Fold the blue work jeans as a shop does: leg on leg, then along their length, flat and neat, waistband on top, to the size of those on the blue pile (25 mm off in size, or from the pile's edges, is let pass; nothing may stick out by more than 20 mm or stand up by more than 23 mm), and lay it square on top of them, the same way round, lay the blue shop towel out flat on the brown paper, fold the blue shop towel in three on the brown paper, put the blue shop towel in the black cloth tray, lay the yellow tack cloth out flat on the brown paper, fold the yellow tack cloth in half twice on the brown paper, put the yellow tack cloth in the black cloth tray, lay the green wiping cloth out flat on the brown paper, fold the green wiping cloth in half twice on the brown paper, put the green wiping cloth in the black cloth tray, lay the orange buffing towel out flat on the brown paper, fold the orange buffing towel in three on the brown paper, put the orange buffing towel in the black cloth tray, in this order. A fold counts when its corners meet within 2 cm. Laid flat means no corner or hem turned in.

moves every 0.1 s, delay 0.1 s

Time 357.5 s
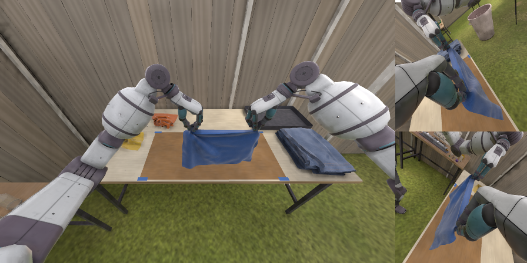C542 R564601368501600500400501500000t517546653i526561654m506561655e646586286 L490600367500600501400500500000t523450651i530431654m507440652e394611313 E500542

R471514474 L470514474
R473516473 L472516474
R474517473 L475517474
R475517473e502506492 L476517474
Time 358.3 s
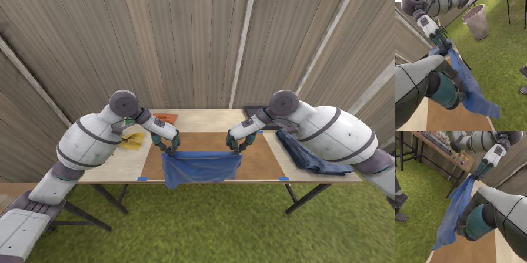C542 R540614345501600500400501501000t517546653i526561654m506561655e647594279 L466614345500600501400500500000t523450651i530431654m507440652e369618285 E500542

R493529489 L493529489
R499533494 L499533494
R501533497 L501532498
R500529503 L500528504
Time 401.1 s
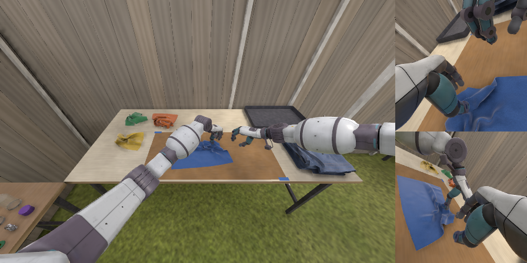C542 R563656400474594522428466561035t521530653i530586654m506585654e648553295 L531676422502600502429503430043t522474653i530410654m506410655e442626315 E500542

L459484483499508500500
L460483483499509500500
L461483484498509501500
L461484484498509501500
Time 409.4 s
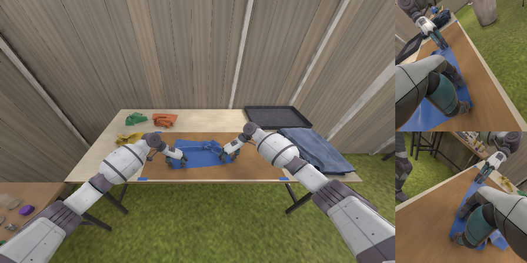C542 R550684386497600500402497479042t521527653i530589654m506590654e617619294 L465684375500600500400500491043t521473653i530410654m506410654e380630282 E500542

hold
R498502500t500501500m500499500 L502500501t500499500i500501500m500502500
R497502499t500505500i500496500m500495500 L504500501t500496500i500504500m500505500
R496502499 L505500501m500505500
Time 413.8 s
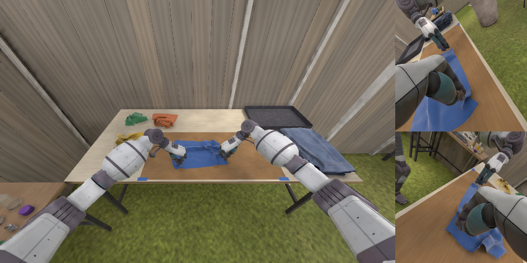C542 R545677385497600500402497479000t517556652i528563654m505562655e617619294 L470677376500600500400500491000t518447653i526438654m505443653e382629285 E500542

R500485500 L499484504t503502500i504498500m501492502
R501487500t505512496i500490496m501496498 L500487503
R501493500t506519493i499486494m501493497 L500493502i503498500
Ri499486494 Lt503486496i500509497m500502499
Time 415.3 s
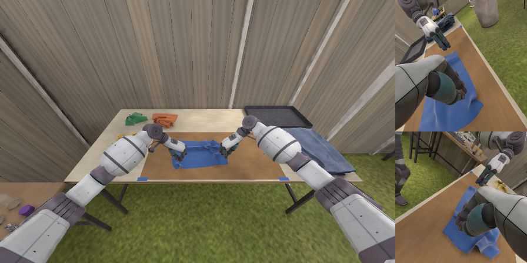C542 R545671385497600499402497479000t519556652i531564655m506564655e618616295 L470671378500600500400500491000t520446653i530436655m506436654e382627287 E500542

Lt502490497i499507497m500503499
Rt504507498i499492497m500496498 Lt503485495i499511496m500505498
Rt505515494i499488495m501494497 Lt503480492i499514494m500506497
Rt505516494i499487495m501493497 Lt502491497i500508497m500503498
Rt504510497i499491497m501495498 Lt502494498i499505498m500502499
Rt504511496i498490496 Lt502492497i499507497
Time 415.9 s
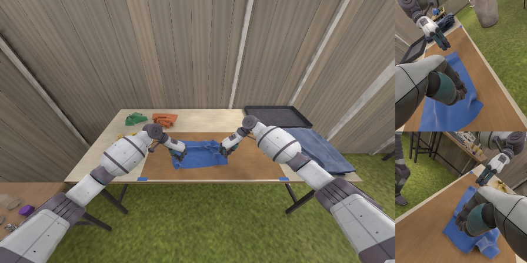C542 R545671385497600499402497479000t519557651i531563655m505564654e618616295 L470671378500600500400500491000t520445652i530436655m506437654e382627287 E500542

Rt504507498i498493497m501496498 Lm500503499
Rt504504499i499495498m500497499
Rt504506498i499494497m500497498 Lt503490496i500508497
Ri499493497m500496498 Lm501503498
Rt504506498m501497498 Lt503489496i499509497
Rt504509497i499491497m501495498 Lt503485495i499511496m501504498
Rt505510497 Lt503483494i499512495m500505498
Lt503486495i499510496m500504498
Rt504505498i500494497m500497498 Lt502494498i499506498m500502499
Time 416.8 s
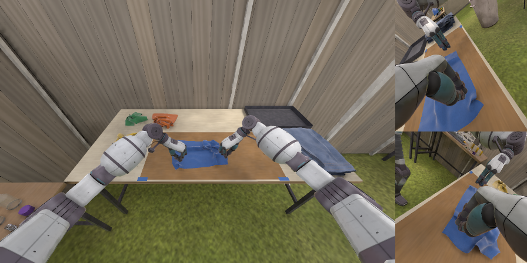C542 R545671385497600499402497479000t518556652i530564655m506564655e618616295 L470671378500600500400500491000t520445652i531437655m506437654e382627287 E500542

Rt504504499i500495498 Lt502495498i499505498
Rt504505498i500494497 Lt502494498
Rt505512496i499489496m501495497
Ri499490496 Lt503490497i499508497m500503499
Rt505514495i499488495m501494497
Rt504511496i499490496m501495497 Lt502491497i499507497
Rt504510497m501495498 Lt502495498i499505498m500501499
Rt504511496 Li500504498
Lt502494498i500505498
Rt504509497i499492497 Lt503488496i499510496m501504498
Rt504508497 Lt503484494i499512495m501505497
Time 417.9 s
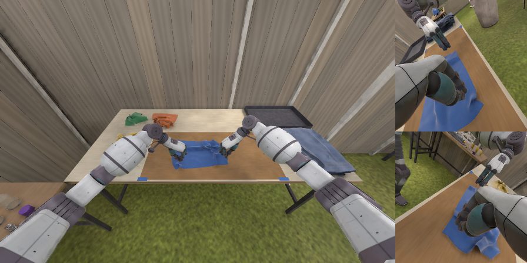C542 R545671385497600499402497479000t519556652i531564655m506565655e618616295 L470671378500600500400500491000t520445652i530436654m506437654e382627287 E500542

Rm500495498 Lt503486495i499511496m501505498
Lt503487495i499510496m500504498
Rt504509497 Li499510496
Lt503490497i499508497m500503499
Rt504508498 Li500508497
Ri499493497 Lt503491497
Rt504506498i499494498m500497498 Lt503495498i500505498m501502499
Rt503504499i499495498 Lm501501499
Lt502494498i499506498m500502499
Rt504506498i499493497 Lt503487496i499510496m500504498
Lt503486495i499511496
Lt503491497i500507497m501503498
Rt504508497i499492497m501496498 Lt503494498i500506498m500502499
Rt504509497
Lt502491497i499507497m500503499
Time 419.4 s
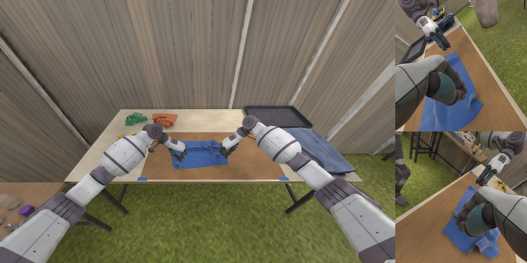C542 R545671385497600499402497479000t519556652i531564655m505564655e618616295 L470671378500600500400500491000t520445652i531436655m506437654e382627287 E500542

Rt504510496i499491496m501495497 Lt502493498i499506498m501502499
Rt504510497 Lt502494498
Rt504511496i498490496 Lt502493498i499506498
Rt505515494i498488495m500493497 Lt502494498m500502499
Rt504513495i499489496m500494497
Rt505512496i499489496
Rt505510496i499490496m501495497
Rt504508497i499492497m501496498
hold
Rt505513495i499489495m501494497
Rt505514495
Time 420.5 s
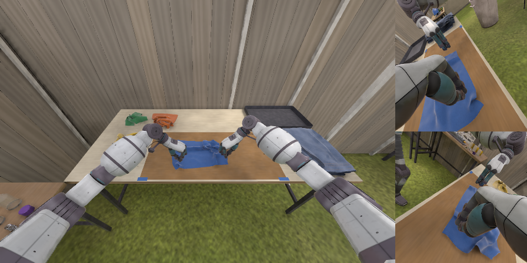C542 R545671385497600499402497479000t518556651i530564654m506564655e618616295 L470671378500600500400500491000t520446652i530436655m506437654e382627287 E500542

Ri499488495
Rt505516494i499487495m500493497
hold
Rt504512496i498490496m500494497
Rt504508498i499492497m501496498
Rt504507498i499493497
Rt504505498i500494497m501497498
Rt504505498i499494497
Rt504508497i499492497m500496498
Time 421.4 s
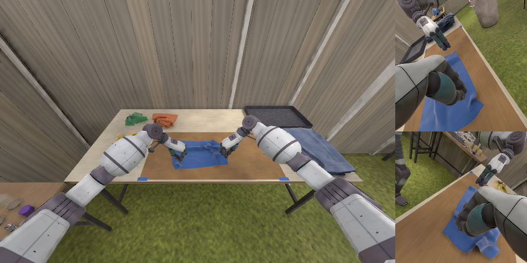C542 R545671385497600499402497479000t518556652i530564655m506565655e618616295 L470671378500600500400500491000t520446652i530436655m506437654e382627287 E500542

Rt505518493i498486494m501493496
Rt505519493i499485494m501492496
Rt505516494i499487495m501493497
Rt505514495i499488495m500494497
Rt504508497i499492497m500495498
Rt504507498i499493497m500496498
hold
Rm501496498
hold
Rt504508497i499492497
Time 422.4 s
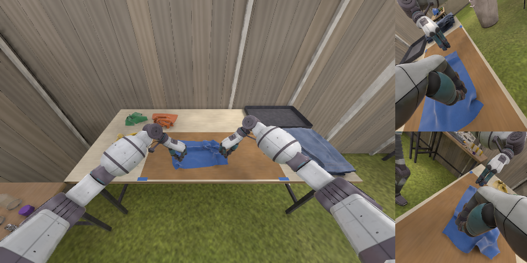C542 R545671385497600499402497479000t518556652i530564655m506565655e618616295 L470671378500600500400500491000t520446652i530436655m506437654e382627287 E500542

Rt504509497
hold
Rt504510497i500491497
Rt504509497
Rt504508498i500492497
Rt504506498i499493497
Rm500496498
hold
Rt504508497i499492497
hold
Rt504509497
Rt504511496i499491496m501495497
hold
Ri499490496
Rt505515495i499488495m501494497
Rt505516494i499487495m501493497
Rt505514495i499488495m500494497
Rt504510496i499491496m500495497
Rt504508497i498492497
Rm501495498
Rt505514495i498488495m501494497
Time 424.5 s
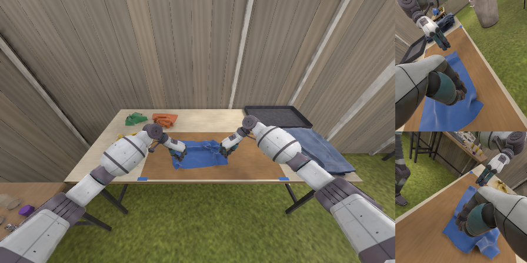C542 R545671385497600499402497479000t518556652i530564655m505565654e618616295 L470671378500600500400500491000t520446652i530436655m506437654e382627287 E500542

Rt505513495i499489495
Rt505512496i500490496
Rt505513496i500489496
Rt505514495i499488495
Rt504510497i499491497m500495498
Rt504508497i499493497m500496498
Rt504507498
R500503499500501500500t504505498i499494497 L497503499
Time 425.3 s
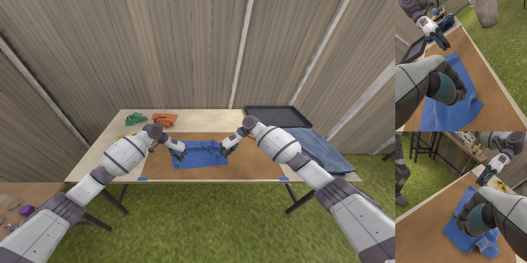C542 R545671385497600499402497479000t518556652i530564655m505565655e618616295 L470671378500600500400500491000t520446652i530436655m506437654e382627287 E500542

R500511498500504500500t504508498i499492497 L491511496500502499500
R501518496500507499500t504510497i499491497m501495498 L485518494500503499500
R501519496500508499500t505512496i499490496m501495497e506505489 L482521494500503499500
R501516498501507499500t504506498i500493497m501496498 L484518495500503500500
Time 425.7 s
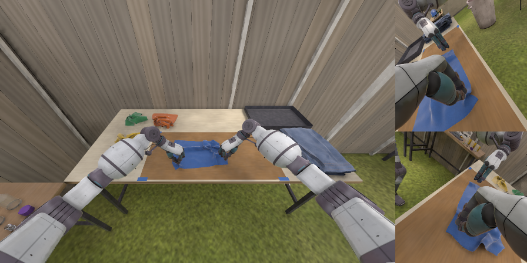C542 R545677383498600499401498487000t518556652i530564655m506565655e619618292 L465676376501600500400501494000t520446652i530436655m506437654e380628285 E500542

R501513499t504505498i500494497m500497498 L492513497
R500509499500501500500t504508497i499492497m500495498 L499509499
R500507500t504512496i499490496m500494497 L501508500
R500508500t505514495i499488496m501493497 L500508500
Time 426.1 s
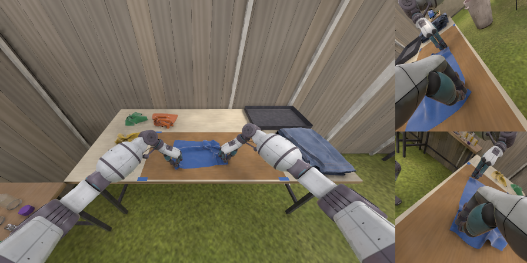C542 R546682383498600500400498491000t518556652i530565655m505565655e620620290 L462682375501600500400501497000t520446652i530436655m506437654e379628282 E500542

R500508500t505511496i499490496m501495497 L500508500
R501506500t504508498i499492497m501496498 L500506500t504476490i499521492m501512496
R504504501t504506498i499494497 L498503499
R507501501t506523490i498481492m501487495 L496501499
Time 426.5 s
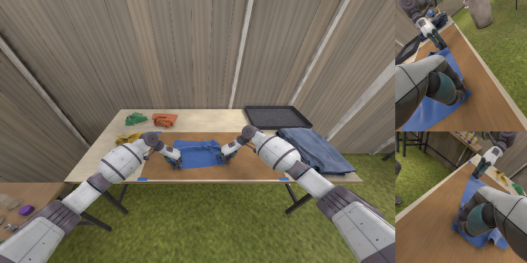C542 R546684383498600500400498491000t518555652i530564655m506565655e619621290 L462684375501600500400501497000t519446652i528437655m506438655e380629282 E500542

R508501501t506523490 L495502499
R507501501 L495501500
R508502501 L495501500
R508502502 L495501500
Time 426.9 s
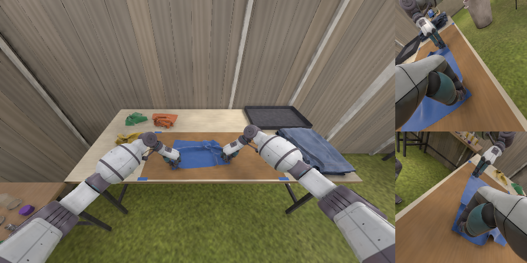C542 R549684384498600500400498491000t516555652i526564655m505563655e620620290 L460684375501600500400501497000t518447653i527438655m506439655e378629281 E500542

R508502502 L495501500
R509502502 L494501500
R509502501 L494501500
R509502501 L494501500
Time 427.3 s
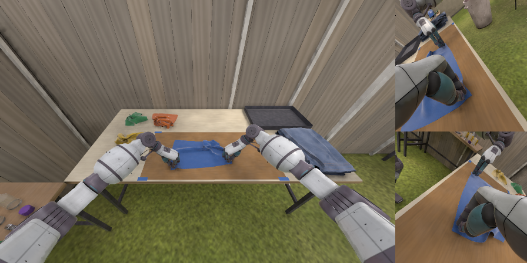C542 R552684384498600500400498491000t516555652i526564655m505563655e621620289 L458684374501600500400501497000t518447653i527438655m506439655e377629281 E500542

R509502502 L495501500
R509502502 L495501500
hold
hold
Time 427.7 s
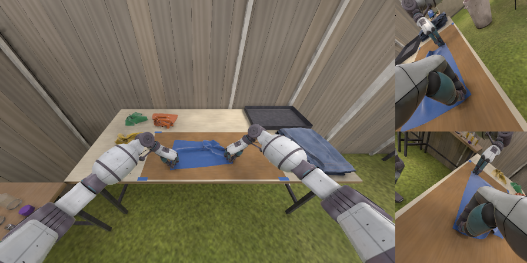C542 R555684385498600500400498491000t516555652i526564655m505564656e622619289 L457684374501600500400501497000t518447653i527438655m506439655e376628280 E500542

hold
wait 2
R503496501t507520492i503484493m501491495 L498495500t506479491i501516493m500506495
R503490501t506501498i503499498m500507500 L498488501t504498498i502500499m499492501
R502484501500501500500t505481501i502520500m499521499 L499483503t503519501i501479502m500478501
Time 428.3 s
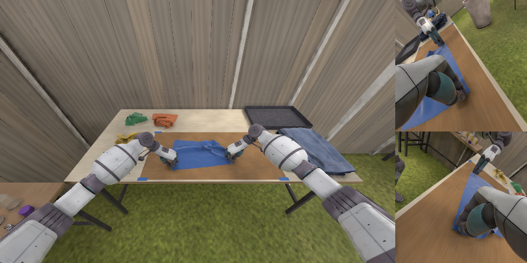C542 R556683384498600500400498491000t517555652i528563655m505563655e622619289 L456683373501600500400501497000t518447653i526438655m506439654e376628279 E500542

R501483501500503500500t504475502i500525501m500525500 L500483504500498500500t504526501i503475500m500471500
R501483502500508500500t503472503i500524501m501518500 L500483509500496500500i502474500m500477500
R501481504500513499500t500482501i501514500m501512500 L501481516500493500500t500517500i502485499m500487499
R502480506500515499500 L502480520500492500500
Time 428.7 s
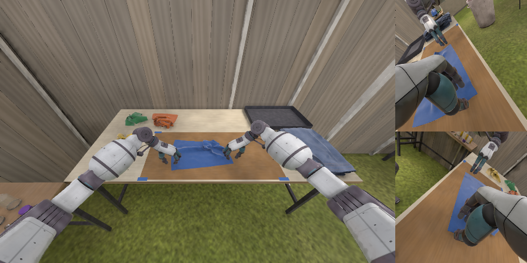C542 R556675385499600500400499500038t521530654i529588655m505588655e625617288 L456675377501600500400501492039t522470653i529412655m505410655e375626281 E500542

R502481506500516500500 L503481520500492501500i500497500
R502481505500516500500 L503481519500492501500t500502500
R501481505500515500500e511492494 L503481519500492500500
R501480505500515500500 L502480519500492500500
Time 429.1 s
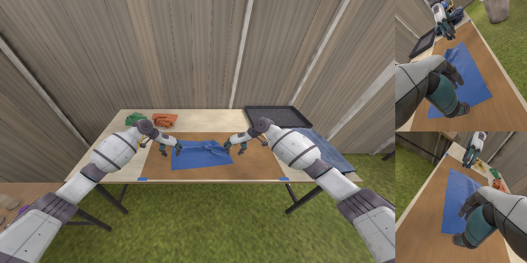C542 R557667388500600500403500524048t521524654i530592655m506592655e629615285 L457666386500600500402500480049t521477653i530407655m505408655e377624287 E500542

R502480505500515500500 L501481519500492501500
R502481505500515500500 L501481520500492501500
R502482505500514500500 L502482518500493500500
R501489503501509500500 L502488511501496500500
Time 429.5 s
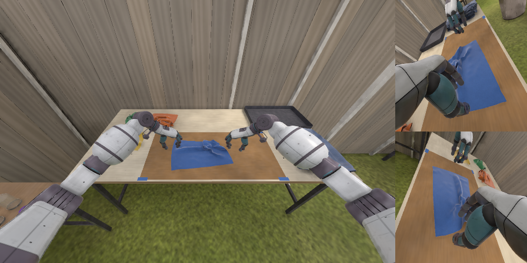C542 R558658390500600500411500545048t521524654i530592655m506592655e633612283 L458658395500600499405500468049t521477653i530407655m505408655e379621292 E500542

hold
hold
hold
R497503518500494500500 L501505515500504500500
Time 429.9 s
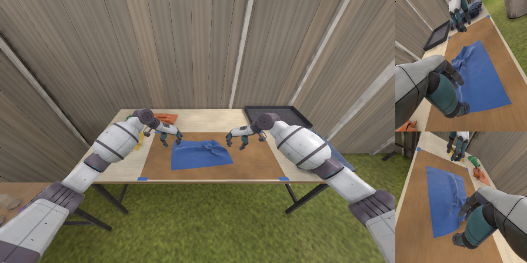C542 R558656391500600501413500550048t521524654i530592655m506592655e634611282 L458656396500600500406500466049t521477653i530407655m505408655e380620294 E500542

R495509535499489500500 L502511529500508500500
R493512543499486500500 L503514535500510500500
R493513543500486500500 L502515535500510500500
R492510540501487499500 L502513533500510500500
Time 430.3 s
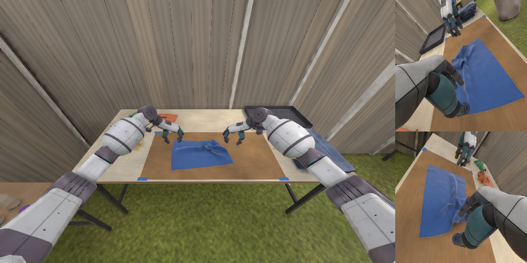C542 R556660405500600500406500535048t521524654i530592655m506592655e624611293 L459660408500600500403500478049t521477653i530407655m505408655e388618302 E500542

R492509538501487499500 L502511531500510501500
R493509538500486499500 L502511532501510501500
R493510538500487499500 L502512533501509500500
R494509534501489499500 L502512529500508501500
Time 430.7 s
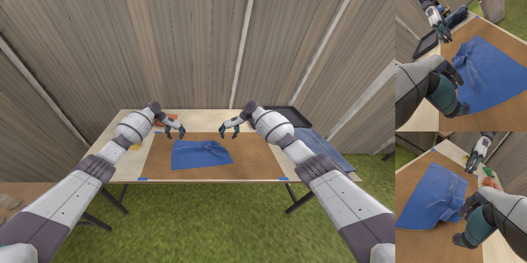C542 R553664423499600499401499515048t521524654i530592655m506592655e605607313 L460666423500600500400500493049t521477653i530407655m505408655e402612317 E500542

R495508529501490499500 L502509524501507501500
R496505524501492499500 L502506520501506501500
R497502514501495499500 L501503511501504501500
L500501504
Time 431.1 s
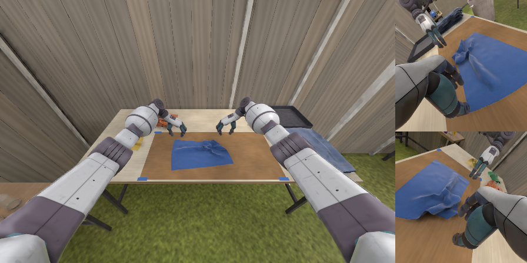C542 R550667434498600500400498501048t521524654i530592655m506592655e585596329 L461669432501600499400501503049t521477653i530407655m505408655e418601329 E500542

R501501500500500498500
hold
hold
R485503497500499504500 L502506499500501500500
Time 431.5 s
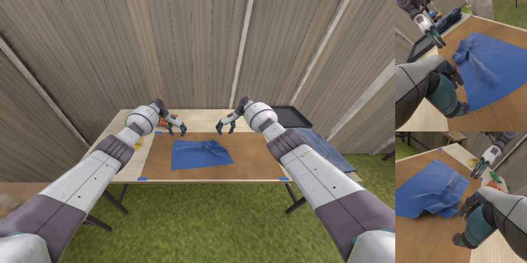C542 R551667435500600500400500500048t521524654i530592655m506592655e581594331 L461669433500600500400500504049t521477653i530407655m505408655e420600330 E500542

R469505493500497508500 L504512499500502500500
R463505492499496510500 L505513500500503500500
R464502493499497510500 L504511500500503500500
R462503493500497510500 L504511500500503500500
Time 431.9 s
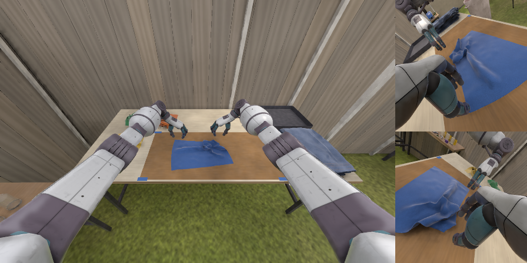C542 R537668432488599499401488496048t521524654i530592655m506592655e578597330 L462674432500600500400500507049t521477653i530407655m505408655e423599331 E500542

R465506492500497509500 L504514498
R474509495500498507500 L504513499500501500500
R484514498500498504500 L501514500500501500500
R491515499499499502500 L501513501
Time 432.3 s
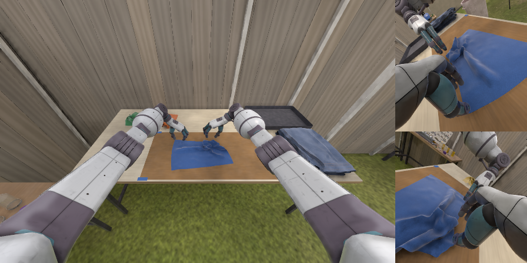C542 R524672430477597499403477492048t521524654i530592655m506592655e572601330 L464680432501600500400501510049t521477653i530407655m505408655e429597333 E500542

R496511500 L500511501
R499509499 L500508500e516487507
R500507499e501500500 L500506499
Le511491505
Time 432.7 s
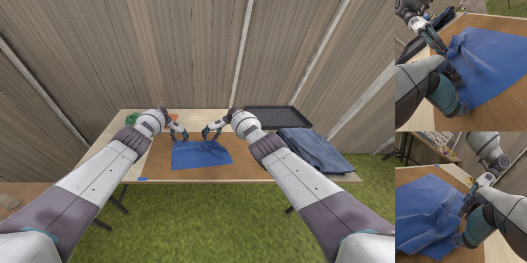C542 R522677429476597498403476492048t521524654i530592655m506592655e565598332 L464684432501600500401501510049t521477653i530407655m505408655e436592336 E500542

hold
L501502500
R501502500500500500500
hold
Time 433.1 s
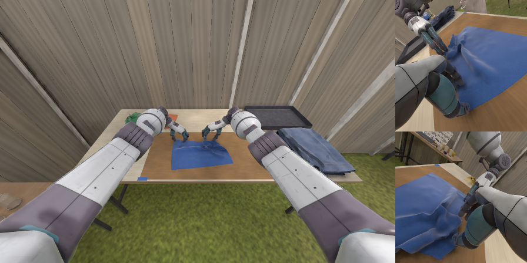C542 R522677429476597498403476492048t521524654i530592655m506592655e565597333 L464685432500600500401500510049t521477653i530407655m505408654e439590337 E500542

R500499501 Lm500499500
Lt500496500i500504500m500503500
Lt500495500i500505500m500505500
L500501500i500506500
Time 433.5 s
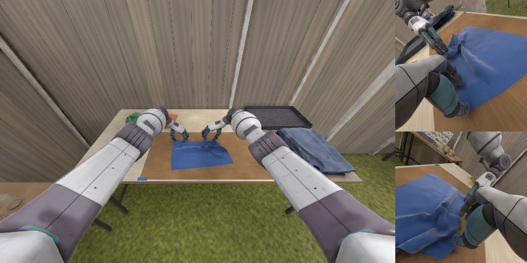C542 R522677429476597498403476492048t521524654i530592655m506592655e565598333 L464685432500600500401500510047t521476653i530409655m505409654e439590337 E500542

Lt500495500i500506500m500505500
Lt500496500i500506500m500505500
Lt500495500i500506500m500505500
Lt500495500i500506500m500505500
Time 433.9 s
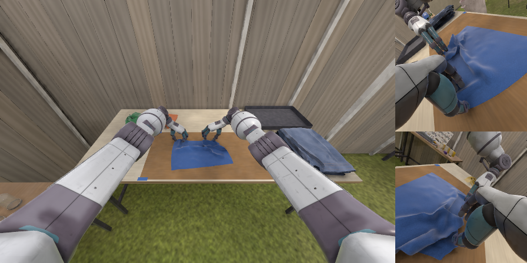C542 R522677429476597498403476492048t521524654i530592655m506592655e565598333 L464684432500600500401500510037t521473653i530416655m506415654e439590337 E500542

Lt500495500i500506500m500505500
Lt501494500i500506500m500505500
Lt501494500i500506500m500505500
Lt500494500i500507500m500505500
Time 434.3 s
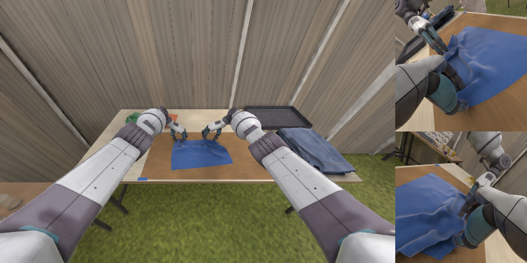C542 R522677429476597498403476492048t521524654i530592655m506592655e565598333 L464684432500600500401500510026t521468654i530423655m506422654e439590337 E500542

Lt500494499i500507499m500505500
Lt500493499i500507499m500505500
Lt500494500i500506500m500505500
Li500505500m500505500
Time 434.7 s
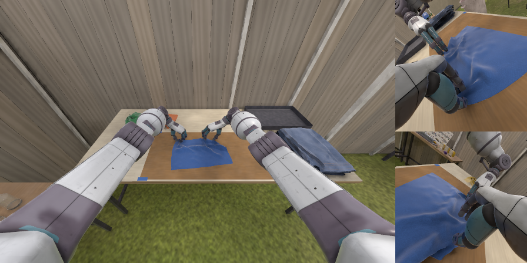C542 R522677429476597498403476492048t521524654i530592655m506592655e565598333 L464684432500600500401500510013t521462653i530431654m506428654e439590337 E500542

Lt500495500i500505500m500505500
Lt500493500i500507499m500505500
Lt500492499m500505500
Lt501497499m500505500
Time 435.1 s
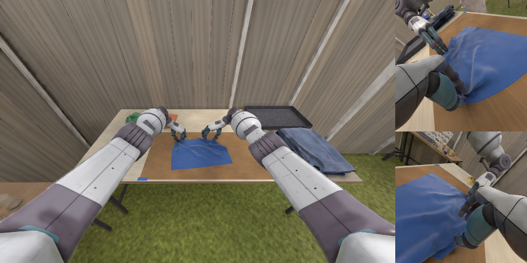C542 R522677429476597498403476492048t521524654i530592655m506592655e565598333 L464684432500600500401500510005t521460654i530435655m506434655e439590337 E500542

Lm500505500
Lt502487496i499507497m501503498
Lt503477493i499513495m501504497
Lt504469489i499517492m501506495
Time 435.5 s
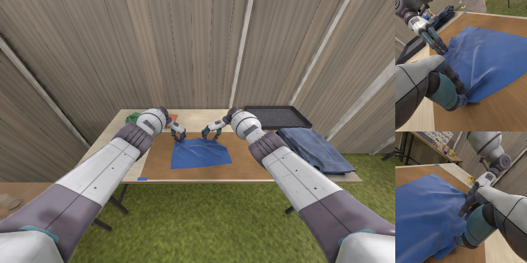C542 R522677429476597498403476492048t521524654i530592655m506592655e565598333 L464684432500600500401500510000t521458653i530438654m506437654e439590337 E500542

Lt504471490
hold
hold
R500505500
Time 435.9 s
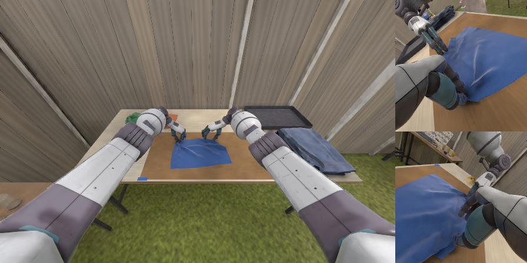C542 R522677429476597498403476492048t521524654i530592655m506592655e565598333 L464684432500600500401500510000t521455653i530437655m506437653e439590337 E500542

R500509500e492497503
R500510501 Le501500501
R499509500
R499504501
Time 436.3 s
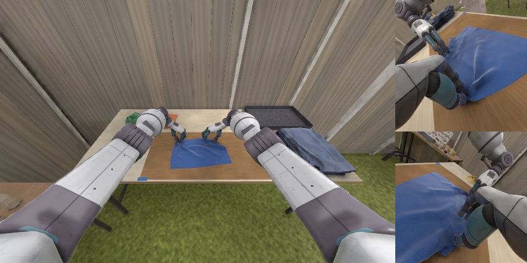C542 R522680429475597498403475492048t521524654i530592655m506592655e561595335 L464684432500600500401500510000t521455653i530436655m506437653e438591337 E500542

R501506498
R500501500
hold
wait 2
Rt500499500
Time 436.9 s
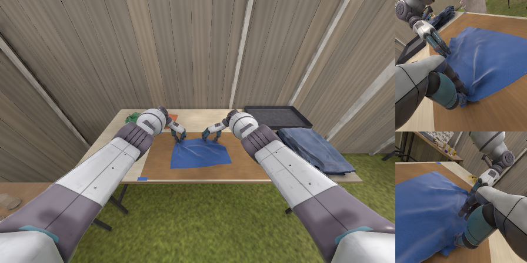C542 R522682429476597498403476492048t521524654i530592655m506592655e557593336 L464684432500600500401500510000t521455653i530437655m506437653e439590337 E500542

Rt500499499e496497502
Re494494503
Rt501499499e494494503
Re494495503
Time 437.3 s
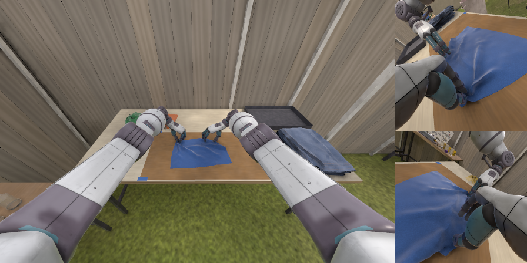C542 R522682429476597498403476492049t521523653i530592655m506592655e556591336 L464684432500600500401500510000t521455653i530437655m506437653e439590337 E500542

Rt500500501e495495503
Rt500500501e495495503
Re496495503 Le500501501
Re496496502 Le501499501
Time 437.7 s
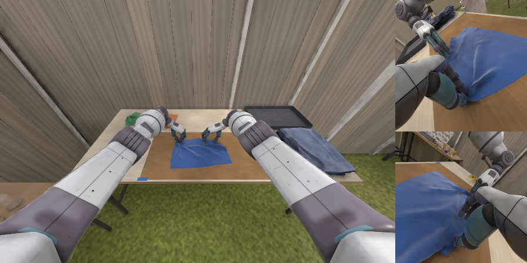C542 R522682428476597498403476492049t522523653i530592655m506592655e554589337 L464684432500600500401500510000t521455653i530437655m506437653e436593336 E500542

Re497498502 Le499501500
Re498499502 Le497504499
R500501501e498499502 Le496505499
Re499500502 Le497504500
